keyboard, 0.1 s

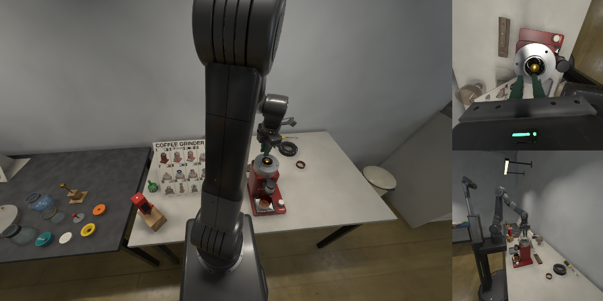R 169 519 486, 0 100 0, 32 0 -95, 18. Base. Camera 817, 0 72 69, 100 0 0

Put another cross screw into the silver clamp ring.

> d5 w12 e4
